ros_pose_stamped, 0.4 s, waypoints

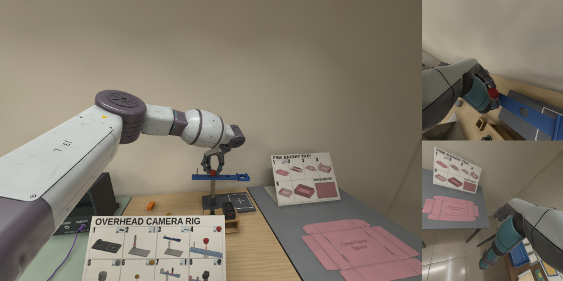R 618 -608 1244, 0 0 -100, 100 0 0, 119, tips 21 -13 152, 30 130 154, 6 130 155. L 866 321 1054, -2 2 -100, -12 -99 -2, 30, tips 24 -32 153, 30 -83 155, 6 -83 154. Base. Head 25 17. Camera 216 38 1450, 87 40 -30, 42 -91 0
right_pose: {position: {x: 0.6183, y: -0.6080, z: 1.2443}, orientation: {x: -0.707, y: -0.707, z: -0.001, w: 0.001}}
right_gripper: {position: 0.1190}
right_thumb: {thumb_x: 0.0213, thumb_y: -0.0135, thumb_z: 0.1519}
right_index: {index_x: 0.0300, index_y: 0.1296, index_z: 0.1536}
right_middle: {middle_x: 0.0057, middle_y: 0.1302, middle_z: 0.1545}
left_pose: {position: {x: 0.8664, y: 0.3209, z: 1.0537}, orientation: {x: -0.998, y: 0.062, z: 0.010, w: 0.009}}
left_gripper: {position: 0.0300}
left_thumb: {thumb_x: 0.0239, thumb_y: -0.0324, thumb_z: 0.1528}
left_index: {index_x: 0.0297, index_y: -0.0829, index_z: 0.1550}
left_middle: {middle_x: 0.0062, middle_y: -0.0828, middle_z: 0.1544}
base: {forward: 0.0000, left: 0.0000, turn_left: 0.000}
head: {pan: 0.428, tilt: 0.302}

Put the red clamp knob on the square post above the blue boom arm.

right_pose: {position: {x: 0.6188, y: -0.6071, z: 1.2453}, orientation: {x: -0.707, y: -0.707, z: 0.000, w: 0.001}}
left_pose: {position: {x: 0.8665, y: 0.3190, z: 1.0535}, orientation: {x: -0.885, y: 0.465, z: 0.006, w: 0.002}}
left_gripper: {position: 0.0150}
left_thumb: {thumb_x: 0.0241, thumb_y: -0.0490, thumb_z: 0.1488}
left_index: {index_x: 0.0292, index_y: -0.0696, index_z: 0.1516}
left_middle: {middle_x: 0.0068, middle_y: -0.0778, middle_z: 0.1530}
base: {forward: 0.0001, left: 0.0001, turn_left: 0.000}
